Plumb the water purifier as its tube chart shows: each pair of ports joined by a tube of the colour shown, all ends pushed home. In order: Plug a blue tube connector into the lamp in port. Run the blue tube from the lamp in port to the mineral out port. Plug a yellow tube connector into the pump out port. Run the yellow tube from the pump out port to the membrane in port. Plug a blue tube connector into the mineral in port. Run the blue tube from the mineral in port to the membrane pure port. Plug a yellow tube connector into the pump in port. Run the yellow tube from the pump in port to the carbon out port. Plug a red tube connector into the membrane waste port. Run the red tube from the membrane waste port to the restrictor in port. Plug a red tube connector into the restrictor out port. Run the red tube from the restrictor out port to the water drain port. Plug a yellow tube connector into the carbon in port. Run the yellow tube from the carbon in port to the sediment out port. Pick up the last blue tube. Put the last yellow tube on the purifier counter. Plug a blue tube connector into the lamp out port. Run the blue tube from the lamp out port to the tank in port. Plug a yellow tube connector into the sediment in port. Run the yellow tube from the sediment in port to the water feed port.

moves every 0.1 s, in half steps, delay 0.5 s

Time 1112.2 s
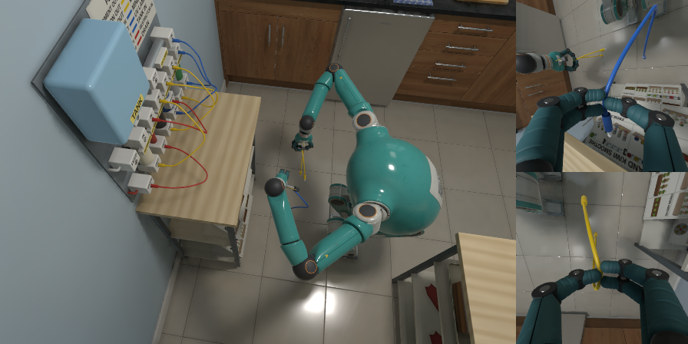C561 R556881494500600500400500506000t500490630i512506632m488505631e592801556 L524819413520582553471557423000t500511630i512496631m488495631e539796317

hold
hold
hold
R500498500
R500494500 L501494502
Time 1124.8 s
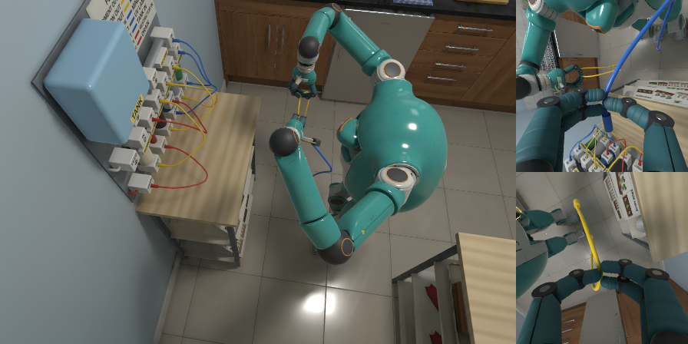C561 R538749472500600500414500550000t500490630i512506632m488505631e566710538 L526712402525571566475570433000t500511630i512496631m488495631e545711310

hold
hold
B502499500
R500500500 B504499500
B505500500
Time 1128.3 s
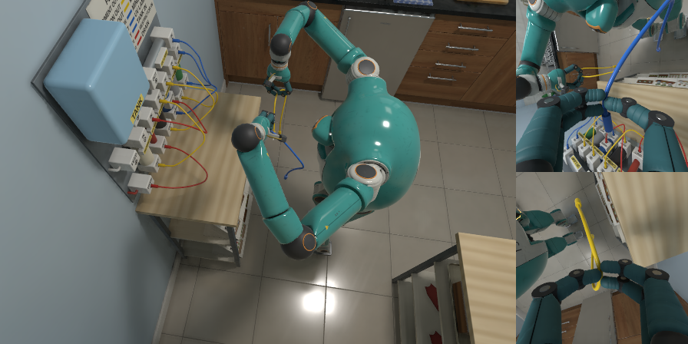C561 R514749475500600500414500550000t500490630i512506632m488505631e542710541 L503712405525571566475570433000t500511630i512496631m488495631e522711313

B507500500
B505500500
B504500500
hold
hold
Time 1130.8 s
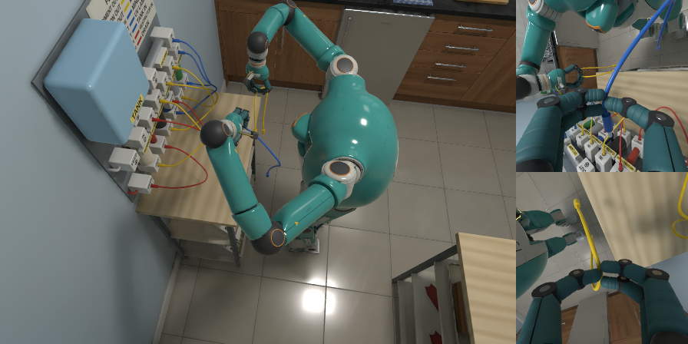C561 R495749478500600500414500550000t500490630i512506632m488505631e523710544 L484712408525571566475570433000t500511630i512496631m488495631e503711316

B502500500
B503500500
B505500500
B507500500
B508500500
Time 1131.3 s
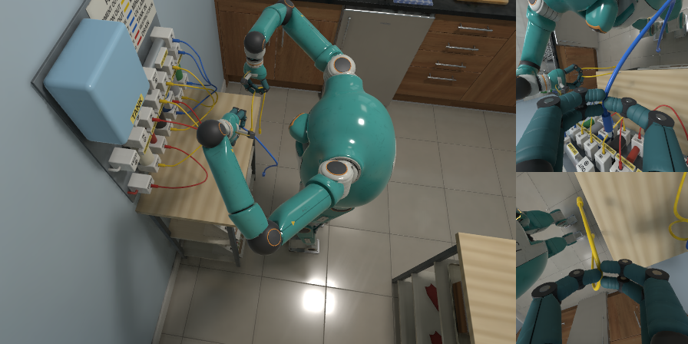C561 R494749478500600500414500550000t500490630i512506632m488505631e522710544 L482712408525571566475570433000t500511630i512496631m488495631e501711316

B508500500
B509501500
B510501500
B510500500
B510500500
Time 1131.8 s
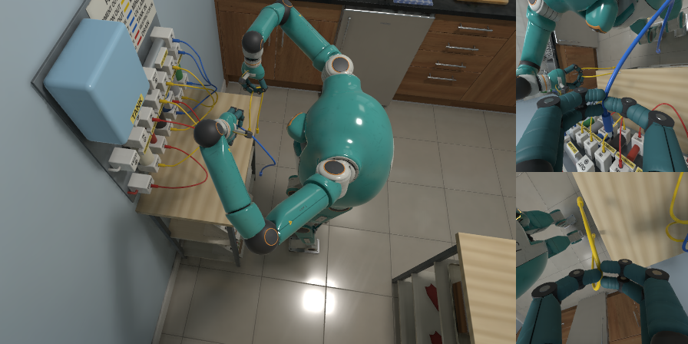C561 R491749478500600500414500550000t500490630i512506632m488505631e519710545 L479712408525571566475570433000t500511630i512496631m488495631e498711317

B510500500
B509500500
B508500500
B508500500
B507500500
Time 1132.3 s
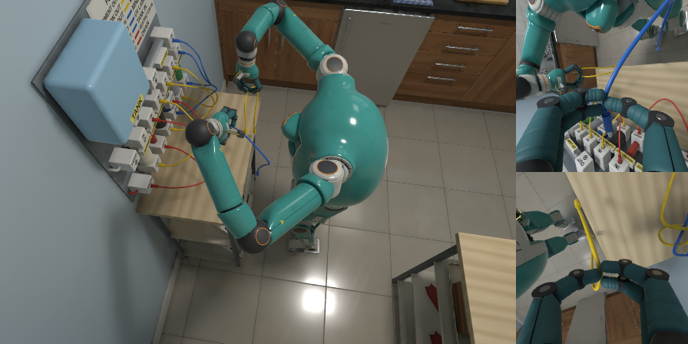C561 R486749479500600500414500550000t500490630i512506632m488505631e514710545 L474712409525571566475570433000t500511630i512496631m488495631e493711317

B505500500
B503500500
B502500500
hold
B502500500
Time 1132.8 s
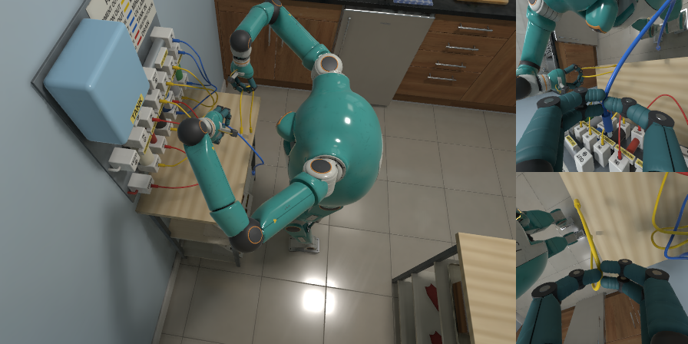C561 R481749479500600500414500550000t500490630i512506632m488505631e509710546 L469712410525571566475570433000t500511630i512496631m488495631e488711318

B503500500
B505500500
B507500499
B509500499
B510500500
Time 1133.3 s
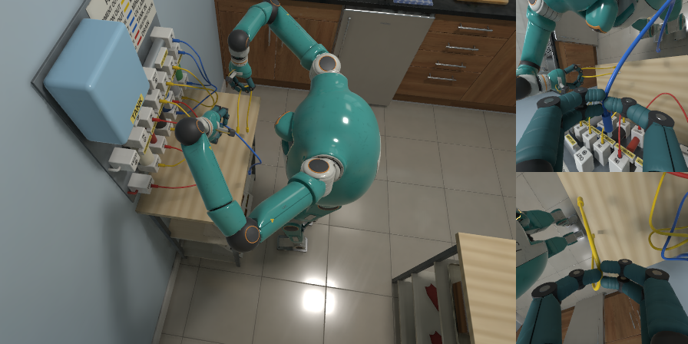C561 R480749480500600500414500550000t500490630i512506632m488505631e508710546 L468712410525571566475570433000t500511630i512496631m488495631e487711318

B510500501
B509500500
B509500500
B508500500
B507501500
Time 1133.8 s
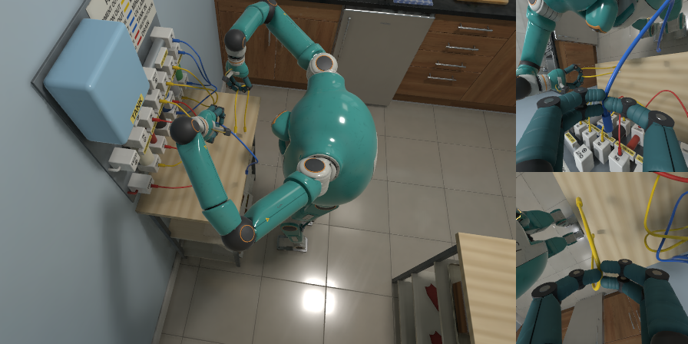C561 R476749480500600500414500550000t500490630i512506632m488505631e504710547 L464712411525571566475570433000t500511630i512496631m488495631e483711319

B505501500
B503500500
hold
hold
hold
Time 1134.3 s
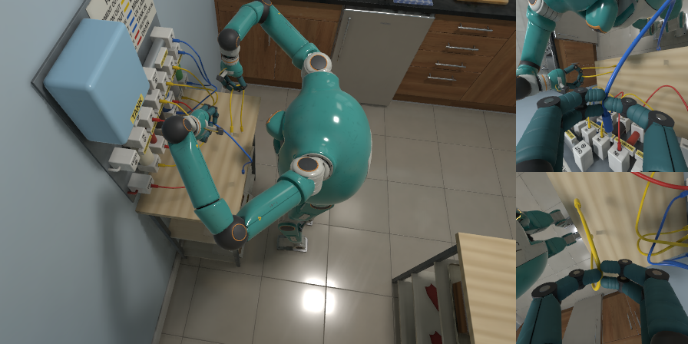C561 R471749481500600500414500550000t500490630i512506632m488505631e499710547 L459712411525571566475570433000t500511630i512496631m488495631e478711319

hold
hold
hold
hold
hold
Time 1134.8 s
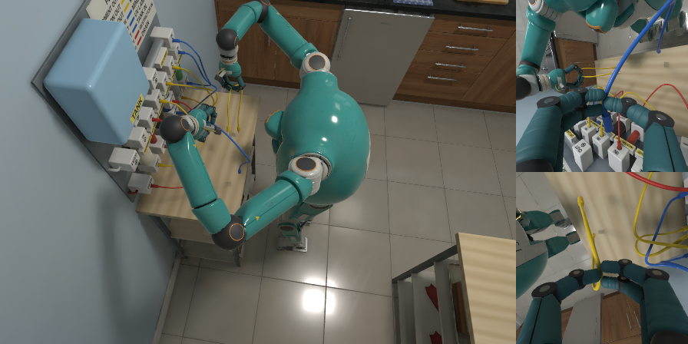C561 R471749481500600500414500550000t500490630i512506632m488505631e499710547 L459712411525571566475570433000t500511630i512496631m488495631e478711320

hold
hold
hold
hold
hold
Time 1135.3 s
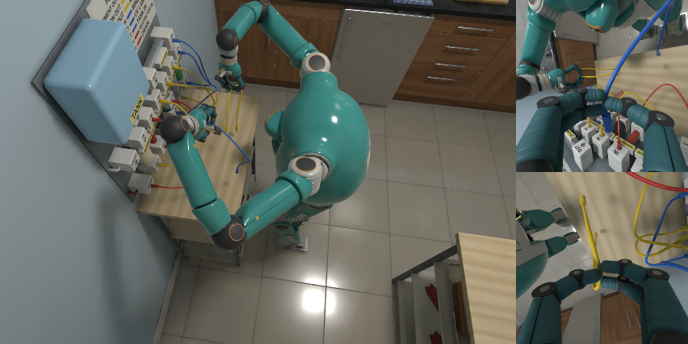C561 R471749481500600500414500550000t500490630i512506632m488505631e499710547 L459712411525571566475570433000t500511630i512496631m488495631e478711320

hold
hold
hold
hold
hold
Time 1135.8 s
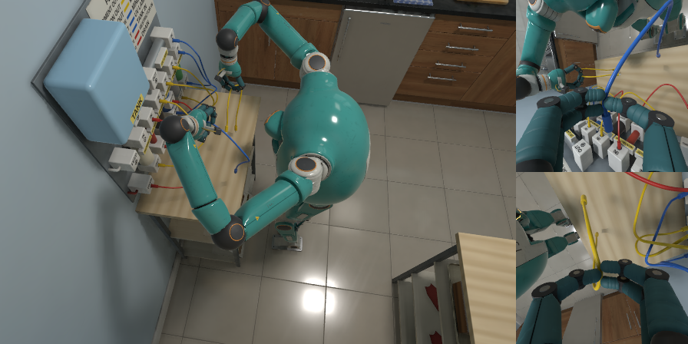C561 R470749481500600500414500550000t500490630i512506632m488505631e498710547 L459712411525571566475570433000t500511630i512496631m488495631e478711320

hold
hold
hold
hold
hold
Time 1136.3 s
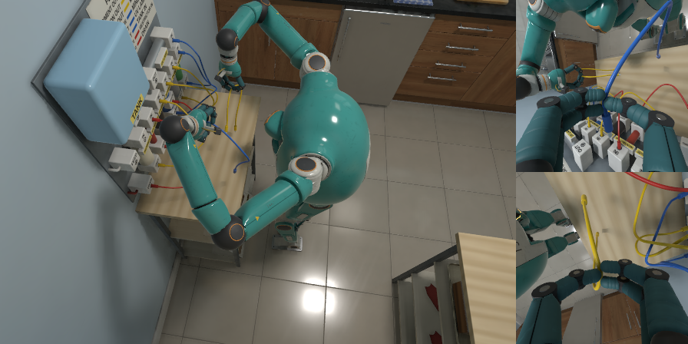C561 R470749481500600500414500550000t500490630i512506632m488505631e498710547 L459712411525571566475570433000t500511630i512496631m488495631e478711320

R502506499501500502500
R503516497
R503524497501500504500
R504528499502500506500
R506532498502502506500
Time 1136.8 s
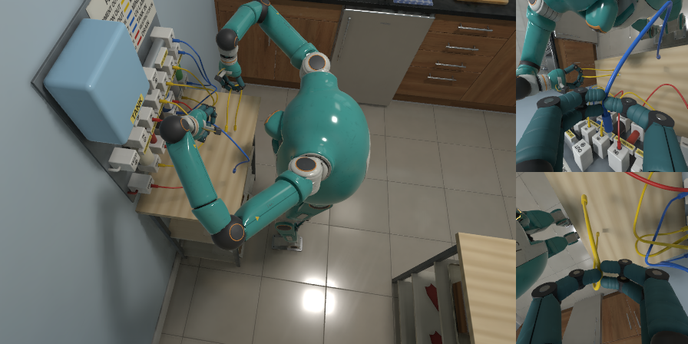C561 R470749481500600500414500550000t500490630i512506632m488505631e498710547 L459712411525571566475570433000t500511630i512496631m488495631e478711320

R506536500502502506500
R504538501502500506500
R505538502501500504500
R506538504503500503500
R506536506501500504500
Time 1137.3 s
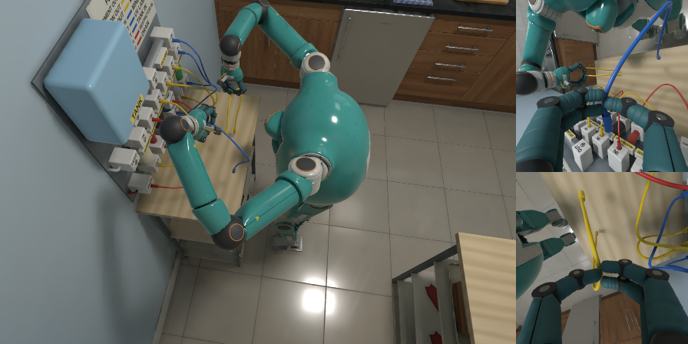C561 R471756480496600502414496551000t500490630i512506632m488505631e498712548 L459712411525571566475570433000t500511630i512496631m488495631e478711320

R505536509501500504500
R505536513501500504500
R505536515501500504500
R505536515
R505534515501500502500
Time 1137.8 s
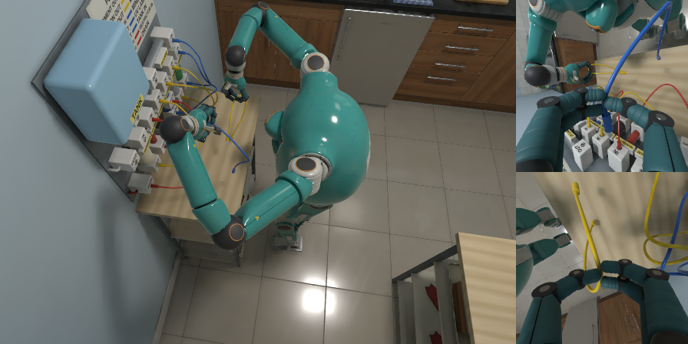C561 R473766481492600504414491551000t500490630i512506632m488505631e499717550 L459712411525571566475570433000t500511630i512496631m488495631e478711320

R503534516501500504500
R503534514
R503534516503500501500
R502534516503500501500
R501534515501500504500
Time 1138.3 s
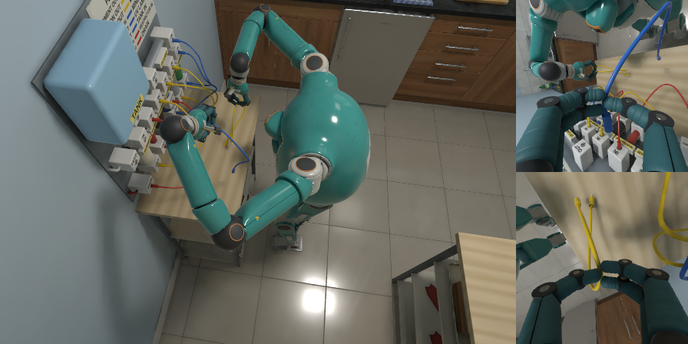C561 R474776485490599506415488551000t500490630i512506632m488505631e502722553 L459712411525571566475570433000t500511630i512496631m488495631e478711319

R503534516
R503534516
R501534515501500502500
R502534516
R502534516
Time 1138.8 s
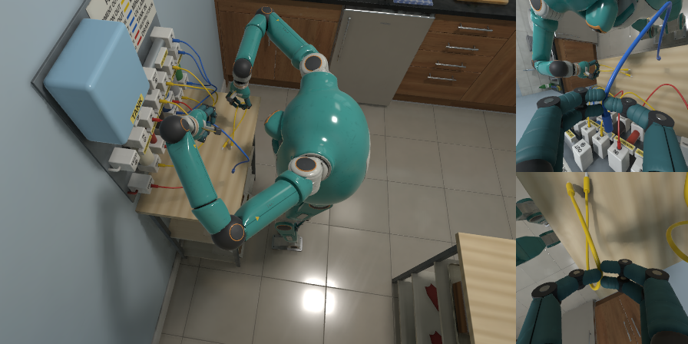C561 R475786489487599508415485550000t500490630i512506632m488505631e505726556 L459712411525571566475570433000t500511630i512496631m488495631e478711319

R502534516501500502500
R500534517
R499534515e511508507
R495534515
R488532515501500502500
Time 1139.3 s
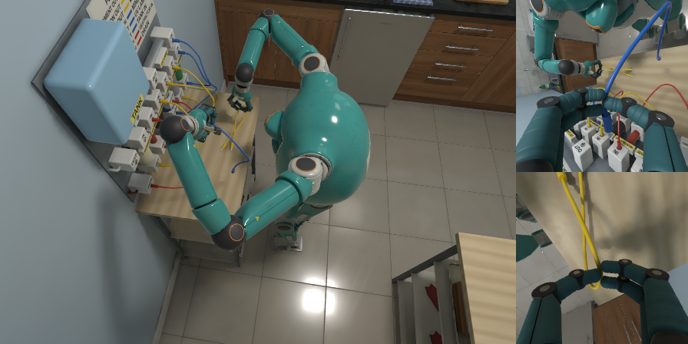C561 R475795494486599508415484550000t500490630i512506632m488505631e509731559 L459712411525571566475570433000t500511630i512496631m488495631e478711319

R486532514
R483530512
R483526512
R484520510
R487514507
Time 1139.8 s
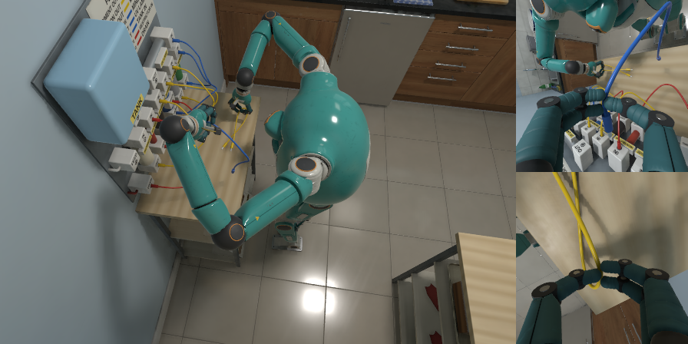C561 R474805498485598509415483550000t500490630i512506632m488505631e512735561 L459712411525571566475570433000t500511630i512496631m488495631e478711320

R491510505
R496506501
hold
R500500500
hold
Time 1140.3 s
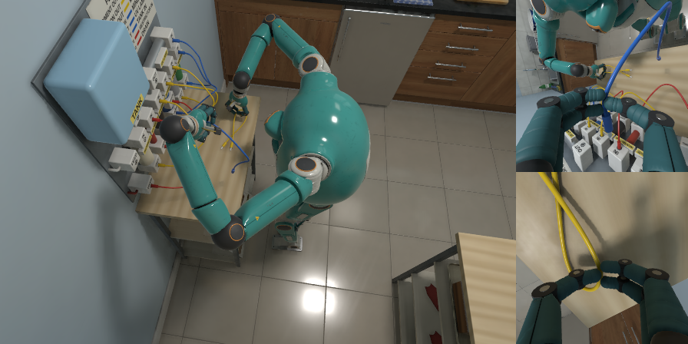C561 R470811501485598509415482550000t500490630i512506632m488505631e512738561 L459712411525571566475570433000t500511630i512496631m488495631e478711320

hold
hold
hold
hold
hold
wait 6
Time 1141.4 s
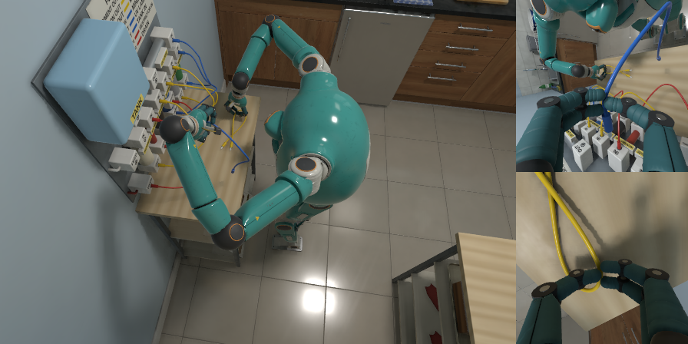C561 R469812501485598509415482550000t500490630i512506632m488505631e512738561 L459712411525571566475570433000t500511630i512496631m488495631e478711320

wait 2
R500502500
R498506501
R496510499
R494512500
R492514503
R494514502
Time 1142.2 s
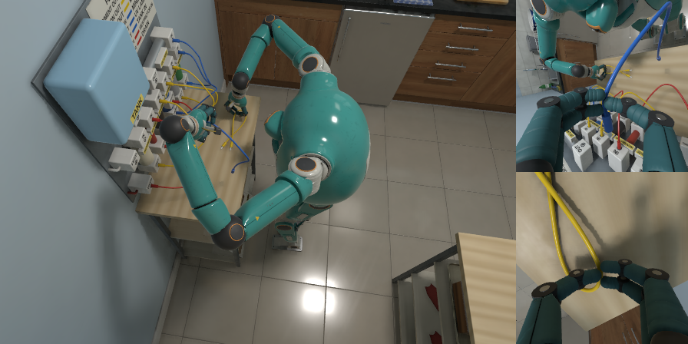C561 R469812501485598509415482550000t500490630i512506632m488505631e512738561 L459712411525571566475570433000t500511630i512496631m488495631e478711320

R496510501
R498506501i500493496
R498502501t500504497i500497497m500498498
Rt500499498i500503498m500504499
Rt500495499i500507499m500508500
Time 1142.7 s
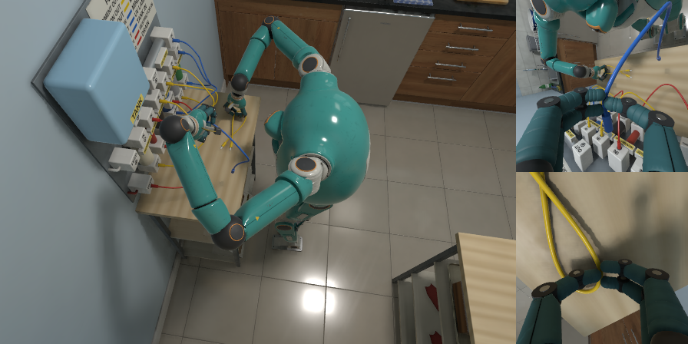C561 R468815502485598509415482550000t500490630i512506632m488505631e511740561 L459712411525571566475570433000t500511630i512496631m488495631e478711320

Rt500494499i500508499m500509499
Ri500507500m500507500
Rt500498500i500503500m500503500
hold
Rt500497500i500503500m500503500
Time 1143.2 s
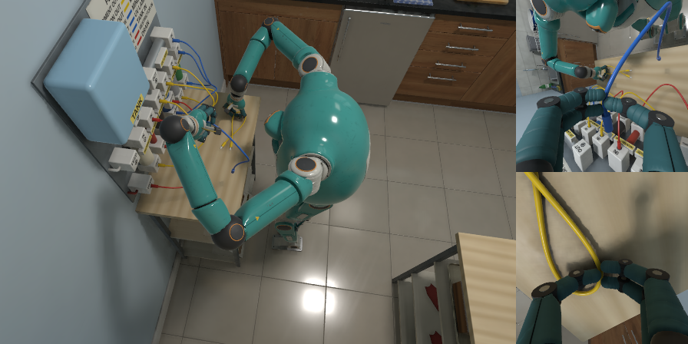C561 R467816502485598509415482550001t500490630i512508631m488507631e511741561 L459712411525571566475570433000t500511630i512496631m488495631e478711320

R500498500t500496500m500504500
Ri500503500
R500498500m500502500
hold
hold
hold
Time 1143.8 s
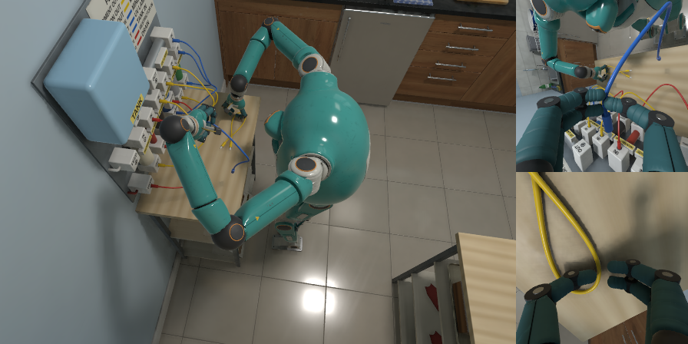C561 R467816502485598509415482550015t500483629i512516631m488515631e511741561 L459712411525571566475570433000t500511630i512496631m488495631e478711320

R502486499499496498500i500501500
R506474498497490497500t500499500i500502500m500501500
R509464495496484495500
R512458492494478494500t500498500i500502500m500502500
R512458481492472494500
R513462470492468494500m500502500
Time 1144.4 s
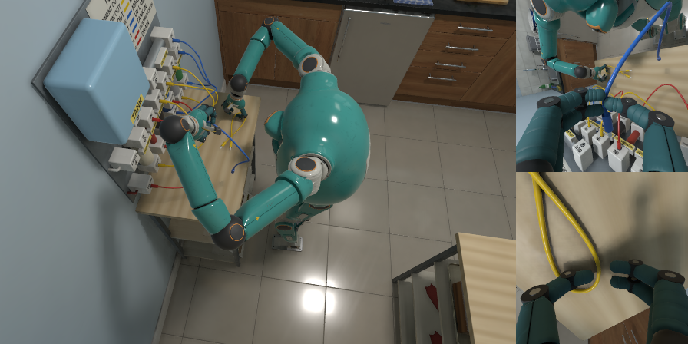C561 R468815502485599508415483549020t500481629i512518631m488518631e511740561 L459712411525571566475570433000t500511630i512496631m488495631e478711320

R511470464490468495500i500501500
R510476462489468498500
R508478463488466502500e499488498
R509480465487468505500
R508482468485470505500
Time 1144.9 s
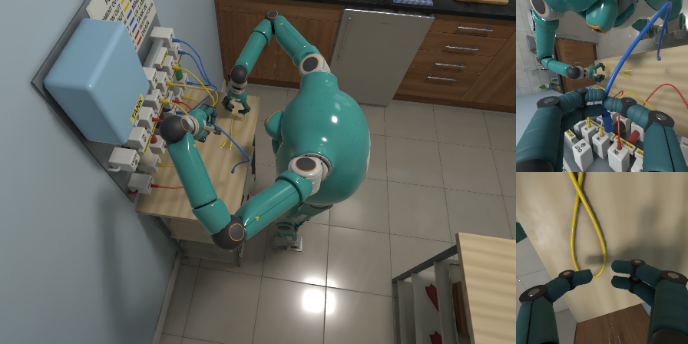C561 R471804497489599499405489530024t500479629i512520631m488520631e513734562 L459712411525571566475570433000t500511630i512496631m488495631e478711320

R508484469480470505500
R506482470479472507500
R505482471480474509500
R506484470480474509500
R506486470477474508500
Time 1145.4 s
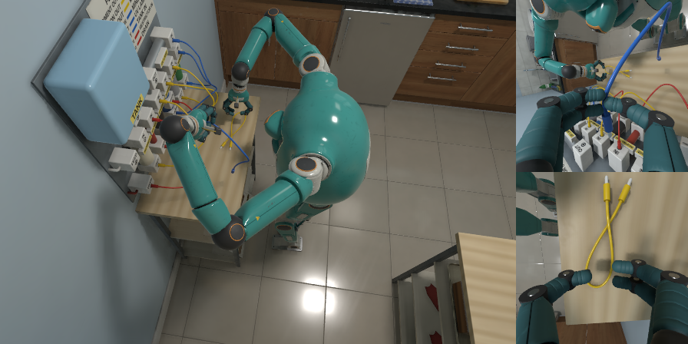C561 R473798487489598484401489500025t500479629i512521631m488521631e514731562 L459712411525571566475570433000t500511630i512496631m488495631e478711319

R504486469477472508500
R502486470478474510500
R502488470478474510500
R501488468477474508500
R503490465474476505500
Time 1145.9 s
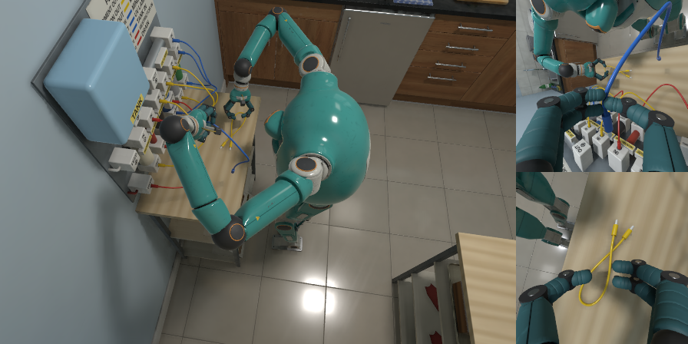C561 R475793478488592462405479478025t500479629i512521631m488521631e519732565 L459712411525571566475570433000t500511630i512496631m488495631e478711319

R502492463471480502500
R499492462468484499500
R499492460466490495500e494532496
R499492460467496490500
R498492465468498488500
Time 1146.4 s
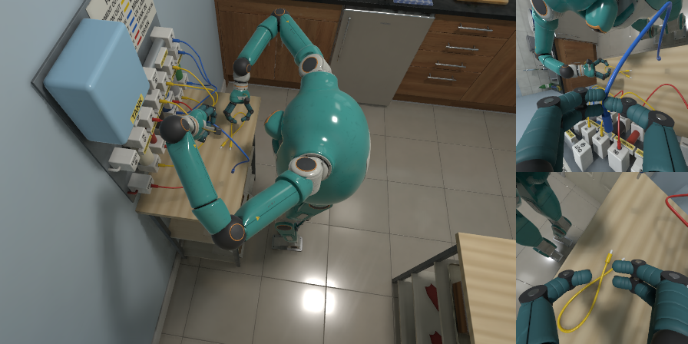C561 R475790469494581441415465461025t500479629i512521631m488521631e520735565 L459712411525571566475570433000t500511630i512496631m488495631e478711319

R499494466469502485500
R498496465469504483500
R498496465469504483500
R499496466468504482500
R499496466470504481500
